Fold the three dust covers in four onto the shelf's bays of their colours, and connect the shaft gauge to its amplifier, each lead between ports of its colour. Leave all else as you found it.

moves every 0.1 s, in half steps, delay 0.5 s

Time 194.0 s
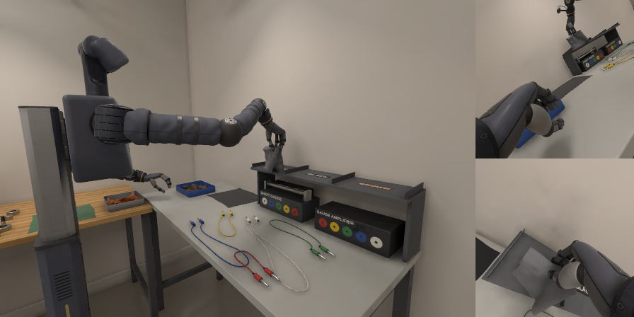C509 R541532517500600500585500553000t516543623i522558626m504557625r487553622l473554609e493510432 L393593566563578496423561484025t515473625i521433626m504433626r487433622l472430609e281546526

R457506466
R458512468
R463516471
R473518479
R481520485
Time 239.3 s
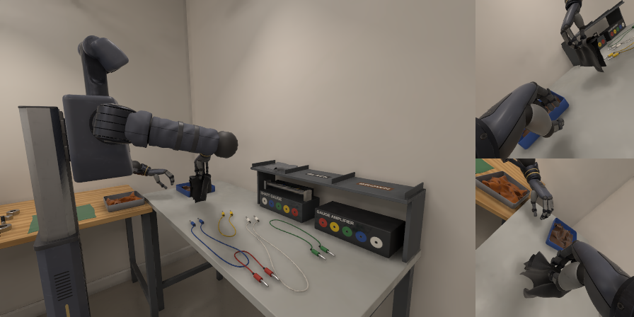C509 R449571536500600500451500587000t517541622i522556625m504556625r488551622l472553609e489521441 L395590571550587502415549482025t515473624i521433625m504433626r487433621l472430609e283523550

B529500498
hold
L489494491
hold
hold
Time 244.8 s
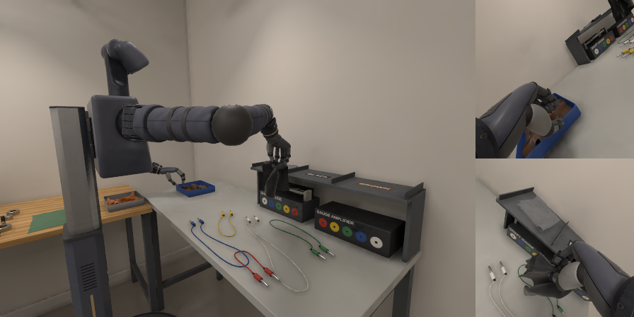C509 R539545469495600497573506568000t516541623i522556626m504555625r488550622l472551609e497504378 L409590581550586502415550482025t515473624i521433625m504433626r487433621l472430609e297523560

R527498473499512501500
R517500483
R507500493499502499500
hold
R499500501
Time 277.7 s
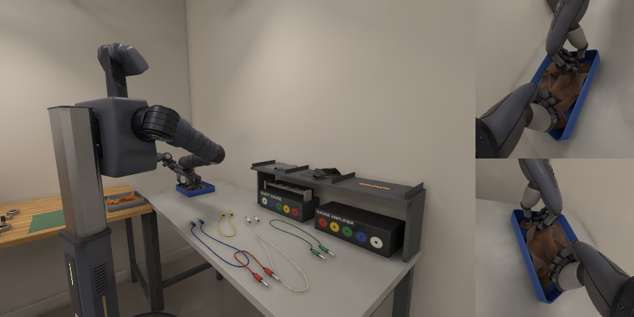C509 R426603588500600500526500597000t516540622i521555625m505556625r487551622l473553609e474536506 L406603614500600500400500498000t515459622i521444625m504445624r487448621l473446610e319546569

R501482497t501514495m500496499l500499500 L501480502t501495499
R501484497500502500500t501515495i499490496m500496498 L501484502500498500500
R500486496r500499500 L498488501t501495498
R500490496m500495498l500499500 L498492501t501494498i500506498m500501500r500501500l500501500
hold
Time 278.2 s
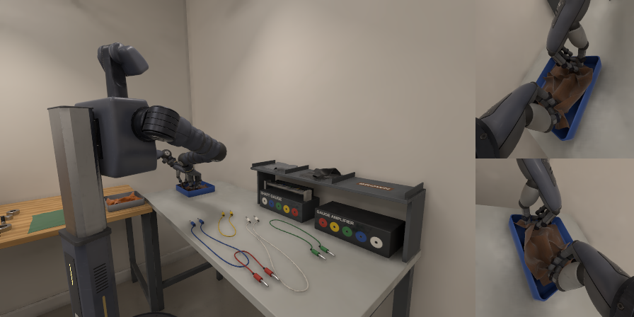C509 R426599588500600500527500596000t516540623i521554625m504555624r487551622l473553609e475534506 L406599613500600500400500497000t515459623i521445625m504446624r487449621l473447610e318545569

Rt501515494
Rr500499500 Lt501493498i499507498
hold
Lt501492498i499508498m500501500
Lt501491497i499508497r500501500l500501499
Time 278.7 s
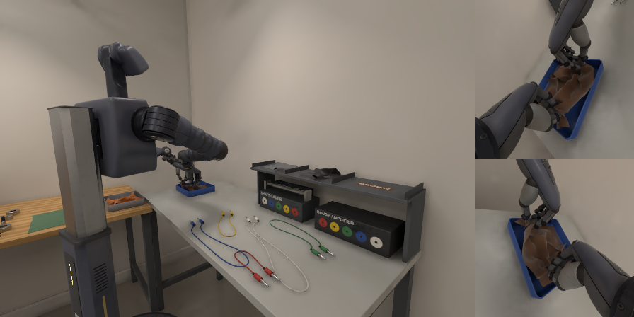C509 R426595587500600500527500596000t516540623i521554626m504555625r487550622l472551610e477532506 L406595614500600500400500496000t515459623i521445625m504446624r487450621l473448610e317543570

R500496500 L500496500t502490497i499509497m500502500
R503484501 L501486502
R504472500500502500500 L500474506500498500500t502489496i500510496r500501500
R506466500 L501466508i500511496m500502499l500499500
R506464500 L501464508500498500500t502488495r500501500e500480511
R509462501499502498500 L503462507
R509460501e509474505 L503460507500498500500t502488495
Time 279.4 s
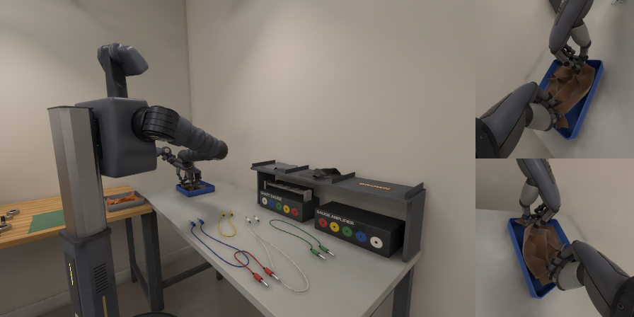C509 R427594587500600500527500596000t516540623i521554626m504555625r487549622l472551609e477532506 L406594614500600500400500496000t515459623i521445626m504448624r487451621l473449609e317543570

R507458501500502500500e510472504 L502458506t502487495i498511496l500499500
R507456501 L502456506500498500500i498512496
R506456498500502500500 L503456507
R504456494498504501500 L503456507500498500500t503486495
R504452494 L504454505500496500500t503485494i499512495m500502499
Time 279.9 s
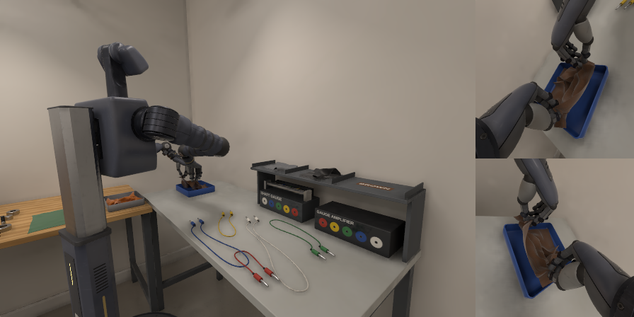C509 R428585587500600500529500596000t516540623i521554626m504555625r487549622l472551609e479527506 L406585616500600500400500495000t515458623i522445626m504450624r487452621l473449609e317539573

R504452494500502500500 L505452502i499513495r500501500
R507452495 L504452500500498500500t503484494
R507454497500502500500 L506452500500498500500
R507454497e507470501 L506454500
R507454497500502500500 L504454500500498500500
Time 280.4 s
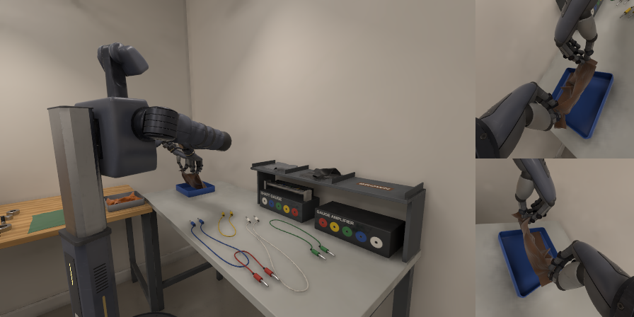C509 R430574587500600500531500595000t516540623i521554626m504555625r487549622l472551609e481522507 L407575618500600500400500493000t514459623i521445626m504450624r487452621l473448609e318536575

R507456495500504500500 L502452499
R504456494 L499454498500498500500
R504456494 L500454494500498500500
R502456495 L499456492
R500458494 L500458489500498500500
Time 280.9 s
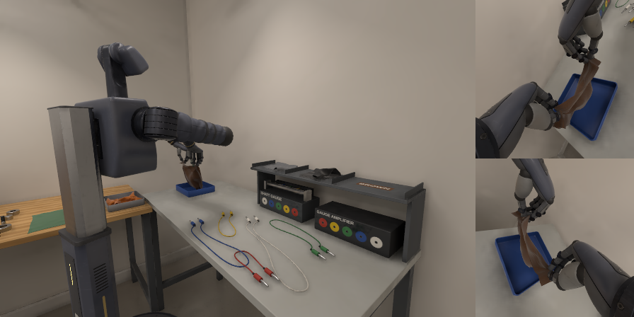C509 R431561586500600500533500595000t516540623i521554626m504555625r487549622l472551609e483516507 L408562618500600500400500491000t514458623i520445626m504450623r487453621l473448609e319532577

R498460490500502500500 L498462486
R500462489 L497464486
R502466488e506478498 L495466487
R502470488e504478498 L497470488
R498476490e502484499 L500474489
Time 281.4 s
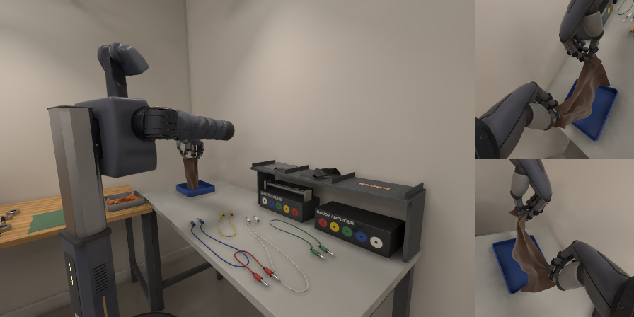C509 R433549584500600500534500594000t516540623i521554626m504555625r487549622l472551609e485509507 L408548617500600500401500489000t514458623i520445626m504450623r487453621l473448609e320527579

L500486494498498501500
R500496500
L500500500500500500500
hold
L500500500
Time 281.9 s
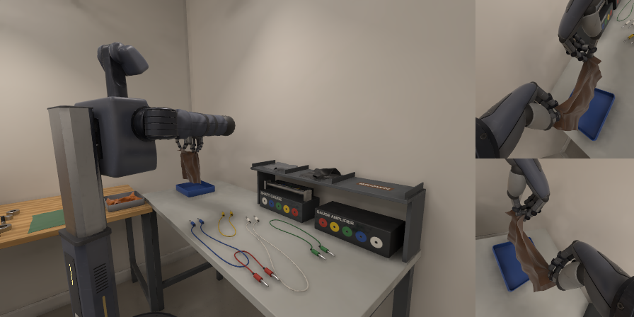C509 R433540582500600500535500594000t516540623i521554626m504555625r487549622l472551609e486504507 L408540614500600500401500488000t514458623i520445626m504450623r487453621l473448609e320524580

R501500497
hold
hold
hold
R500500500
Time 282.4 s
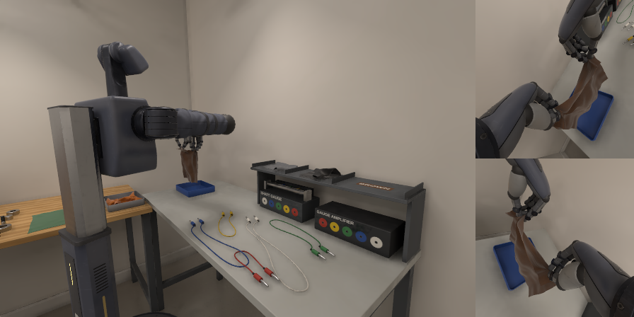C509 R433538581500600500535500594000t516540623i521554626m504555625r487549622l472551609e486503507 L408538613500600500401500488000t514458623i520445626m504450623r487453621l473448609e320523580

hold
hold
hold
hold
hold
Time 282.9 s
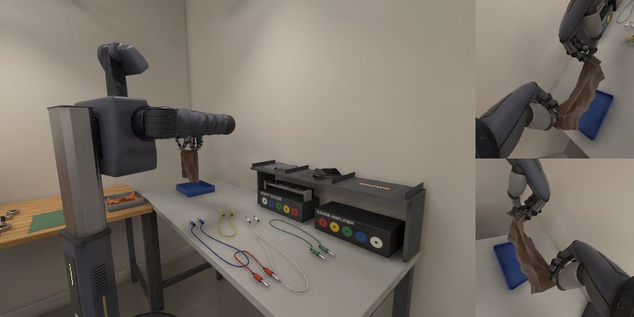C509 R433538581500600500535500594000t516540623i521554626m504555625r487549622l472551609e486503506 L408538613500600500401500488000t514458623i520445626m504450623r487453621l473448609e320523580

hold
hold
hold
hold
hold
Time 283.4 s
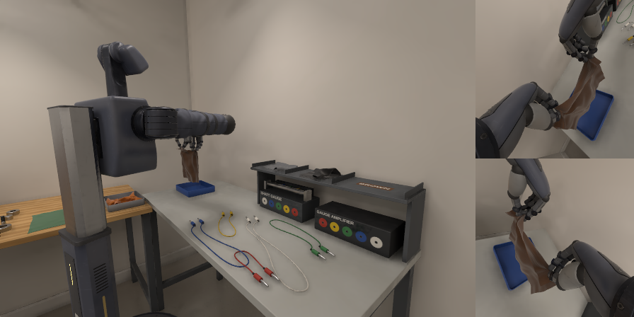C509 R433538581500600500535500594000t516540623i521554626m504555625r487549622l472551609e486503506 L408538613500600500401500488000t514458623i520445626m504450623r487453621l473448609e320523580

hold
hold
hold
hold
hold
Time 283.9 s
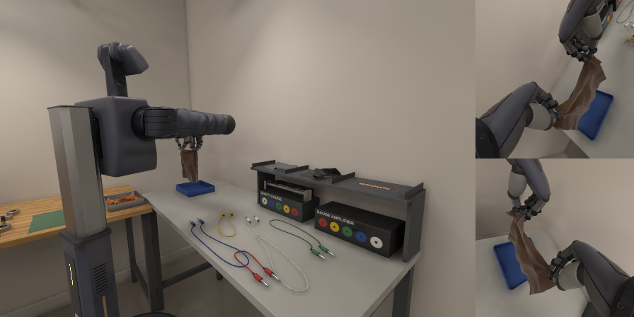C509 R433538581500600500535500594000t516540623i521554626m504555625r487549622l472551609e486503506 L408538613500600500401500488000t514458623i520445626m504450623r487453621l473448609e320523580

hold
hold
hold
hold
hold
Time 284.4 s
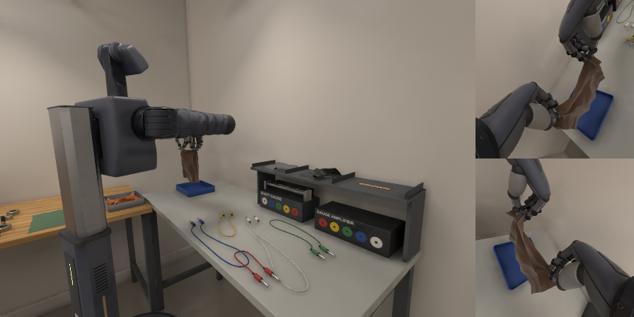C509 R433538581500600500535500594000t516540623i521554626m504555625r487549622l472551609e486503507 L408538613500600500401500488000t514458623i520445626m504450623r487453621l473448609e320523580

hold
hold
hold
hold
hold
B500500492
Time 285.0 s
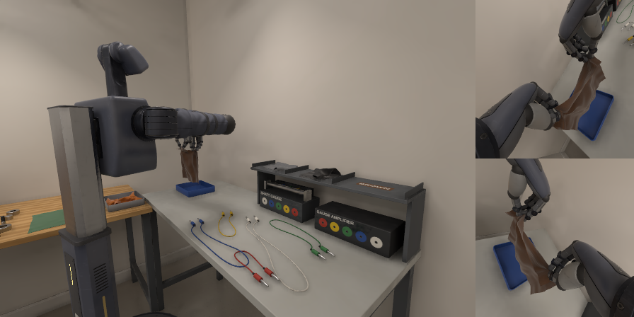C509 R433538581500600500535500594000t516540623i521554626m504555625r487549622l472551609e486503506 L408538613500600500401500488000t514458623i520445626m504450623r487453621l473448609e320523580

B500500476
R504500498500502500500 L504500498 B500500457
B500500444
R507500497 B500500437
L505498497 B500500437
R499498498 B500500443
B500500455
L496500501 B500500472
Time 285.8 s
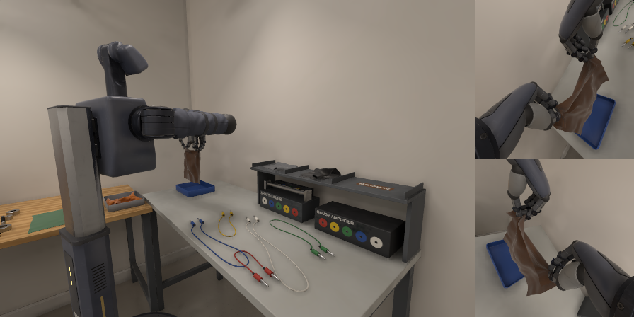C509 R443538576500600500544500590000t515540623i521554626m504555625r487549622l472551609e491503495 L421539610500600499400500496000t514458623i520445626m504450623r487453621l473448609e334523586

R496500501 L494500502
R495500504 L493500504
hold
hold
Ll500499500
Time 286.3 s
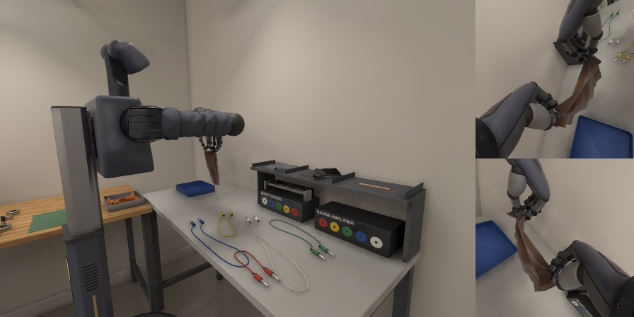C509 R466538561500600500561500579000t515540623i521554626m504555625r487549622l472551609e496503473 L452538598499600500401499517000t514458623i520445626m504450623r487453621l473448609e359523592

hold
hold
hold
hold
Ll500499500
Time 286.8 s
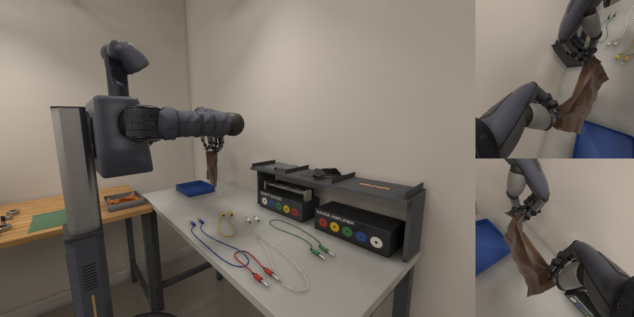C509 R466538561500600500562500579000t515540623i521554626m504555625r487549622l472551609e495503474 L452538599500600500402500517000t514458623i520445626m504450623r487453621l473448609e358523592

hold
R499502493 L498500491500498500500
R498506481500498500500 L494504479500494500500
R497508471500496500500 L488508469500492500500l500499500
R498510466500494500500 L486512460500492500500
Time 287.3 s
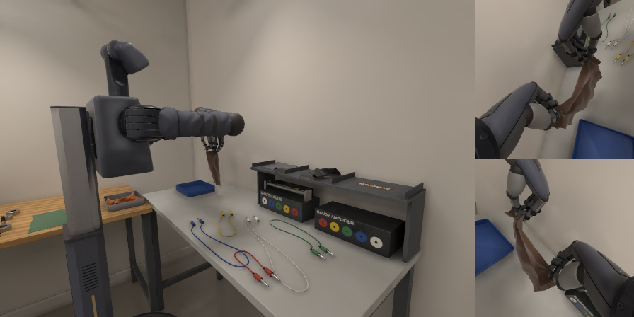C509 R466538561500600500562500579000t515540623i521554626m504555625r487549622l472551609e495503474 L452538598500600500401500517000t514458623i520445626m504450623r487453621l473447609e358523592

R498512463500494500500 L486514455500490500500
R496514460500494500500 L486516455500488500500
R494516458498494501500 L483516454500488500500l500499500
R494518458498494501500 L481516451500488500500
R494518458500492500500 L482516450500488500500
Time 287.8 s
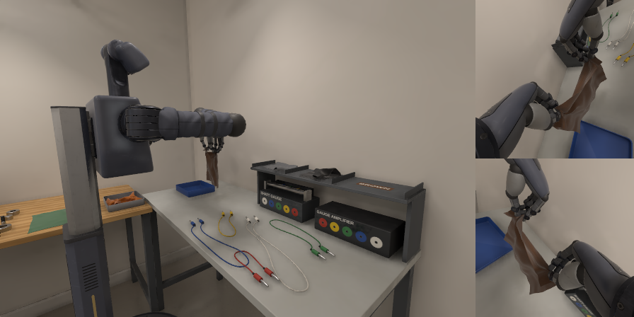C509 R466540556500600500560500580000t515540623i521554626m504555625r487549622l472551609e498505470 L450540594500600500401500513000t514458623i520445626m504450623r487453621l473446609e354524592

R493518457500492500500 L485516450498488501500
R493516457500494500500 L487516449498488501500l500499500
R494516458500494500500 L485516450500488500500
R493516459498494501500 L482518453500488500500
R492516458498494501500e510500471 L481516454500488500500
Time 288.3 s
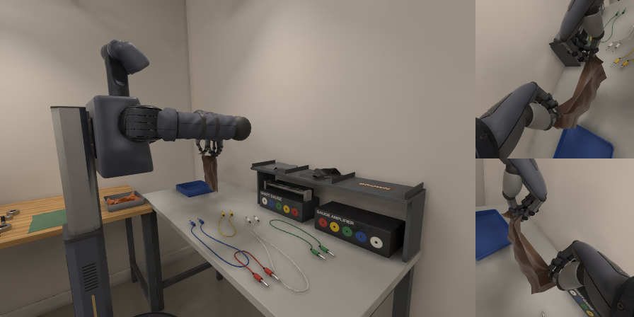C509 R465544546500600500555500583000t515540623i521554626m504555625r487549622l472551609e503509461 L446544581500600500400500502000t514458623i520445626m504450623r487453621l473445608e348526590

R493514459500494500500e510502468 L482514455500488500500l500499501
R495514463500494500500 L483514457500490500500
R493512467500494500500 L486514460500490500500
R493512469497494500500 L487514462498492501500l500501500
R495508478 L491508474498494501500
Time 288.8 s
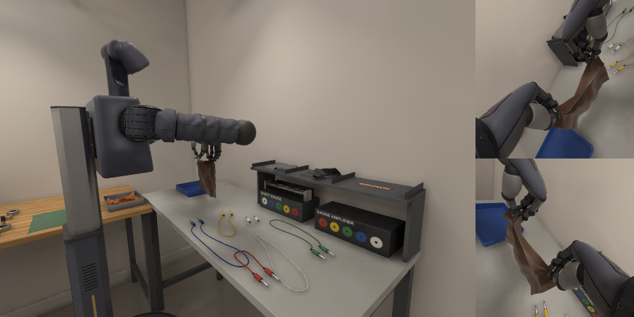C509 R463548534500600500550500587000t515540623i521554626m504555625r487549622l472551609e506511453 L441549568500600500400500490000t514458623i520445626m504450623r487453621l473444608e345528589

L496502488
Ll501501500
L500500500
hold
Ll500501500
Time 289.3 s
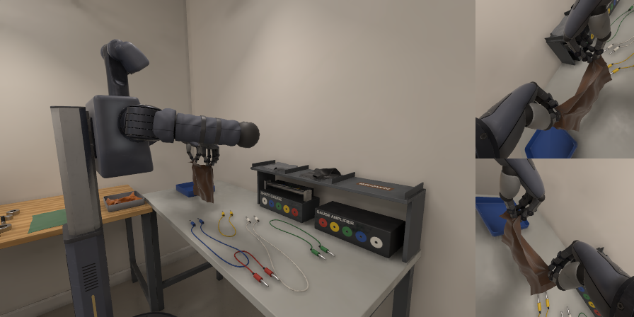C509 R461552525500600500545500589000t515540623i521554626m504555625r487549622l472551609e508513446 L437552557500600499402500481000t514458623i520445626m504450623r487453621l472443609e345530588

hold
hold
R500500500503500500500 L500502500l500501500
R504508502 L504510502
R507518502500500500500 L505518503
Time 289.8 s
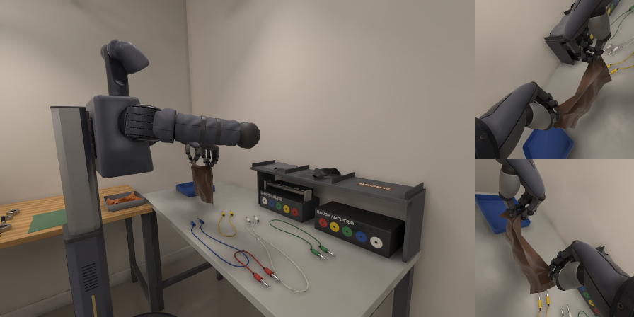C509 R461552525500600499545501589000t515540623i521554626m504555625r487549622l472551609e508513446 L437552557500600499402500481000t514458623i520445626m504450623r487453621l473444609e346530588

R509524505 L509524505l501501500
R511524507 L510524510
R513524510 L514522511502500499500
R517522512 L517520512l500501499
R520520515 L521518514
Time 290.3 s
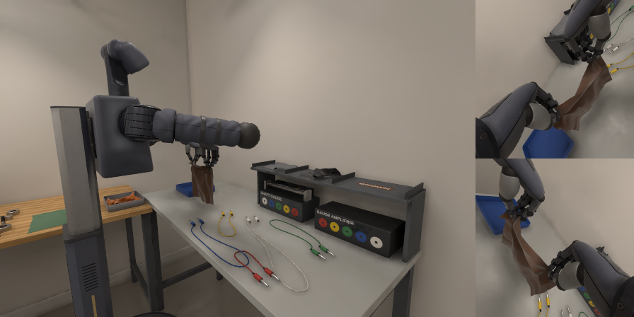C509 R462553525500600501545499589000t515540623i521554626m504555625r487549622l472551609e508514445 L438554557500600499402500481000t514458623i520445626m504450623r487453621l472446609e346531588

R523518515 L523518515
R524518517 L522520518l500499500
R525520515 L522520521
R524522517e500502497 L524522519498500501500
R522524518498500501500 L524524519
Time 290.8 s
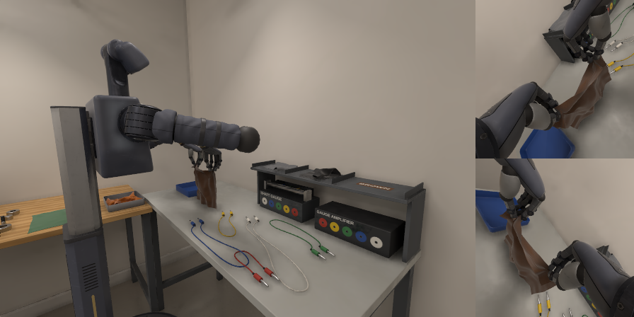C509 R465559527500600500545500589000t515540623i521554626m504555625r487549622l472551609e508518444 L441560560500600500402500481000t514458623i520445626m504450623r487453621l473447609e347534587

R522524518498500504500 L522524518500500503500
R518528516 L521524516500500503500
R521528516500500503500 L521524516498500501500
R523526515498500501500 L520526515497500503500
R523526512497500503500 L520528515
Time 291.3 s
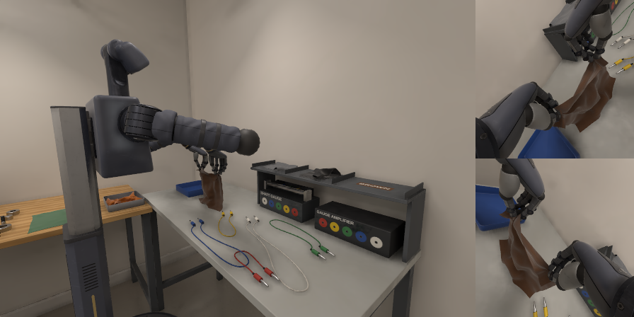C509 R472565532500600500545500589000t515540623i521554626m504555625r487549622l472551609e507519443 L448565565499600499402499481000t514458623i520445626m504450623r487453621l473447609e350537586

R520526512498500504500 L520528515497500503500
R520526515498500504500 L521528516497500503500
R520526518498500504500 L521528516498498504500
R518526516497500503500 L520526515498500504500
R517526515497500503500 L519524513498500504500
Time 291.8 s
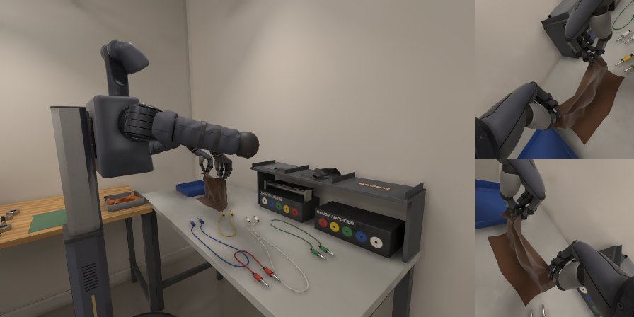C509 R477572536497600498545503589000t515540623i521554626m504555625r487549622l472551609e507522444 L453572569496600497402496481000t514458623i520445626m504450623r487453621l473447609e355540585

R519524513498500504500 L517522512497500503500
R520522512498500504500 L517520512497500503500
R519520510498500504500 L514520511498500504500
R514520511 L515522509498500504500
R513520510498500501500 L513520510
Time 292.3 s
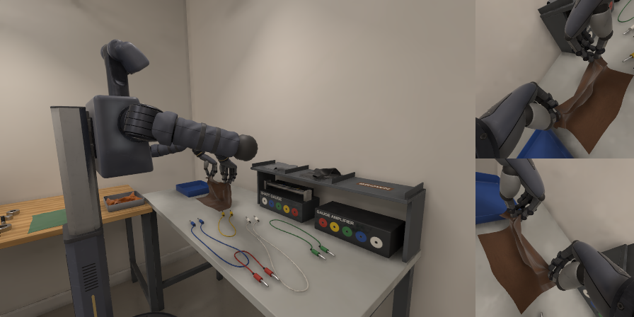C509 R483580540494600495545507589000t515540623i521554626m504555625r487549622l472551609e505525446 L459580573493600495402492481000t514458623i520445626m504450623r487453621l473447609e360542584

R512516508497500503500e498498510 L513516510498500501500
R508510504 L508508506
L503502500
hold
hold
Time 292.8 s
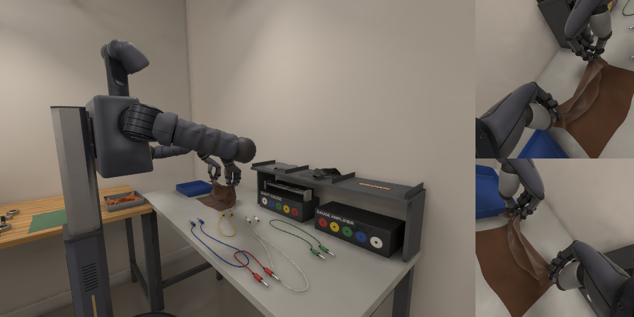C509 R487585544490599493544511589000t515540623i521554626m504555625r487549622l472551609e504527448 L463586576490599492402488481000t514458623i520445626m504450623r487453621l473447609e365544583

hold
hold
hold
hold
hold
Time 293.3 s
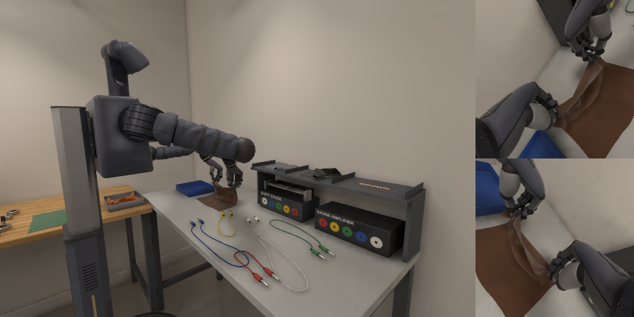C509 R489587544489599492544512589000t515540623i521554626m504555625r487549622l472551609e504527449 L464587577489599492403488481000t514458623i520445626m504450623r487453621l473447609e366544582

hold
R508504506498502501500 L506506508498498504500
R516510513497504505500 L513512516495496507500
R517514512495504507500 L515514516495496507500
R513516507494504508500 L510514512495496507500
R506514501494502508500 L501512504495498509500
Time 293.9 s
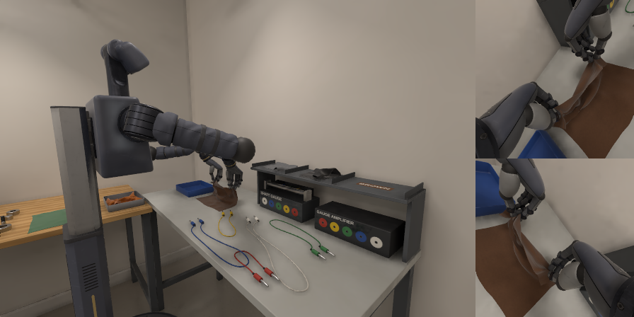C509 R489587544489599492544512589000t515540623i521554626m504555625r487549622l472551609e504527448 L464587577489599492403488481000t514458623i520445626m504450623r487453621l473447609e366544582

R496510495492502509500 L492510499493498511500
R487508487490502510500 L482508491493498511500
R478508482492500512500 L476508483492500512500e495494504
R476508481492500512500 L475510482492500512500
R478506482490500510500 L476508483492500512500
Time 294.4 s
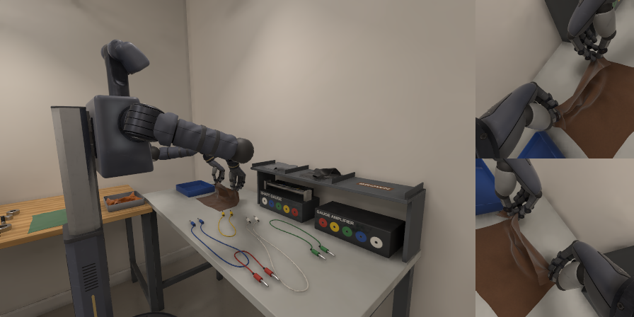C509 R492591546483598487546519587000t515540623i521554626m504555625r487549622l472551609e502528452 L466591580483598487404480479000t514458623i520445626m504450623r487453621l473447609e371544582

R476508483492500509500 L478508482492500509500
R475508482492500509500 L479508484492500509500
R475510482493500511500 L479508484492500509500
R476510483493500511500 L479508484493500511500
R479510484492500509500 L479508484493500511500
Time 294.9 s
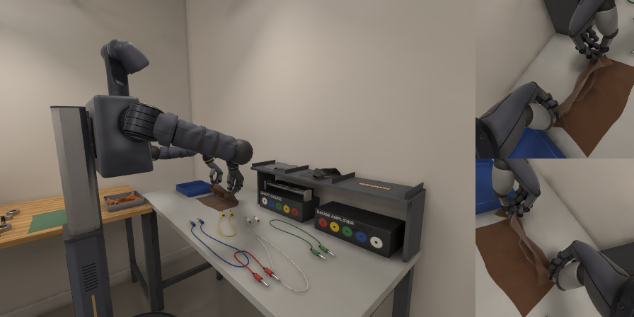C509 R486593542473594480544531584000t515540623i521554625m504555625r487549622l472551609e502529452 L460593576473594479407469480000t514458623i520445626m504450623r487453621l473447609e371544582

R480508485494500508500e502500499 L479508484494500508500
R481508487495500507500 L479510484495500507500
R483508485495500507500 L482510484495500507500
R483508485495500507500 L484510487495500507500
R485508484497500505500 L484510490495500507500
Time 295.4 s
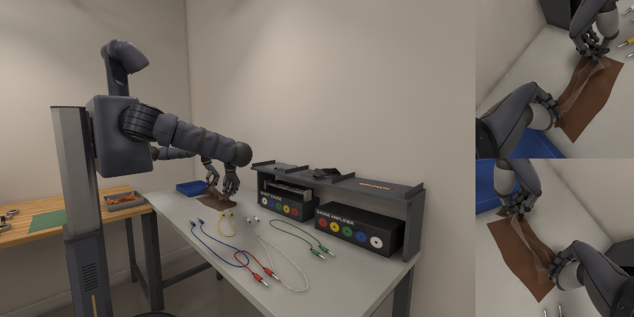C509 R480595538465590474541540582000t515540623i521554625m504555625r487549622l472551609e501531451 L455595572465590474410460482000t514458623i520445626m504450623r487453621l473447609e370544582

R484508487497500505500 L484508490497500505500
R487510490 L487506490497500503500
R491506495497498503500 L492504494
L496502498498502501500
R500498500500500500500
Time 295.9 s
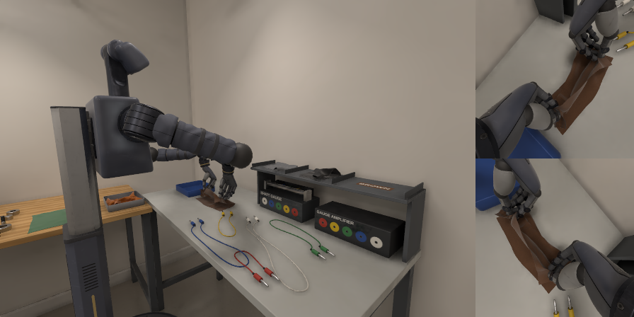C509 R475597533459586470538546580000t515540623i521554625m504555625r487549622l472551609e501532450 L449598567459586469413453484000t514458623i520445626m504450623r487453621l473447609e367546581

hold
hold
R500500500
hold
R501498502 L501498502
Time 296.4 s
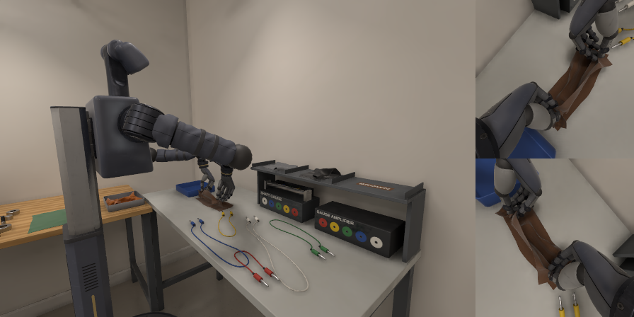C509 R472599532458585468537548579000t515540623i521554625m504555625r487549622l472551609e501533449 L447599566458585468414452486000t514458623i520445626m504450623r487453621l473447609e366546581

R505490503503500497500 L505490503503498497500
R509482505505500493500 L509482508505500493500
R515476509506500492500 L512478511506500492500
R517476512506500492500 L514478511506500492500
R520478515505500491500 L519478513508500491500
R523480515507500489500 L521478516507500489500
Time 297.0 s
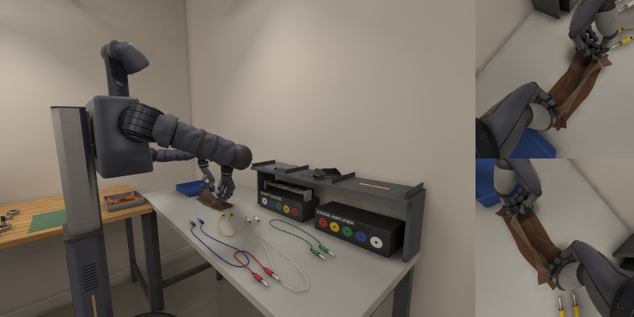C509 R473598532458585469537547580000t515540623i521554625m504555625r487549622l472551609e501533449 L448598566458585468413452485000t514458623i520445626m504450623r487453621l473447609e367546581

R523482515507500489500 L524482517507500489500
R523486515507500489500 L525486518508500488500
R525490518510500490500 L526490520510500490500
R529492520510500490500 L526492523510500490500
R530492522508500488500e502488506 L526492523508500488500
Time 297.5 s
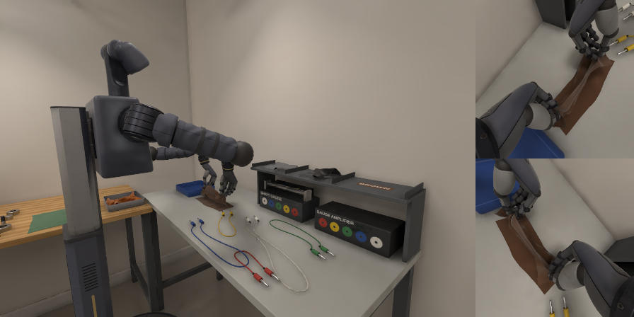C509 R478592536466590474541539582000t515540623i521554625m504555625r487549622l472551609e503529449 L453592570466590474410461482000t514458623i520445626m504450623r487453621l473447609e367544582

R530492522508500488500e501490507 L526494523508500488500
R526496523508500488500e499494506 L526498523508500488500
R526498523508500488500 L526502523510500490500
R528504521508500491500 L528504521508500491500
R529508520506500492500 L529508520506500492500
